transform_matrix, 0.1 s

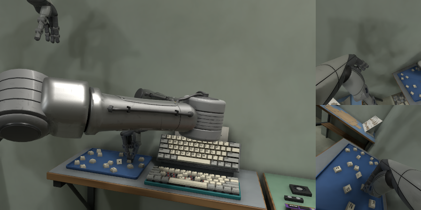R 630 -361 29, 0 1 -100, 40 92 1, 0, tips 17 43 134, 18 56 136, 7 47 76, -11 44 67. L 583 -67 442, 0 0 -100, -100 0 0, 104, tips 9 10 133, 25 -112 135, 6 -113 135, -11 -113 131. Base. Camera -398 -496 407, 98 4 -17, 5 -100 6
right matrix: -0.918 0.396 0.003 0.630 0.396 0.918 0.006 -0.361 0.000 0.006 -1.000 0.029; gripper: 0.000; thumb: 0.017 0.043 0.134; index: 0.018 0.056 0.136; middle: 0.007 0.047 0.076; ring: -0.011 0.044 0.067
left matrix: 0.000 -1.000 -0.001 0.583 -1.000 0.000 0.002 -0.067 -0.002 0.001 -1.000 0.442; gripper: 0.104; thumb: 0.009 0.010 0.133; index: 0.025 -0.112 0.135; middle: 0.006 -0.113 0.135; ring: -0.011 -0.113 0.131
base: 0.000 0.000 0.000

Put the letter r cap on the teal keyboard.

right matrix: -0.918 0.397 0.002 0.632 0.397 0.918 0.003 -0.364 -0.001 0.004 -1.000 0.029; thumb: 0.017 0.046 0.133; index: 0.018 0.053 0.135; ring: -0.011 0.044 0.068
left matrix: 0.000 -1.000 -0.003 0.583 -1.000 0.000 0.002 -0.067 -0.002 0.003 -1.000 0.442
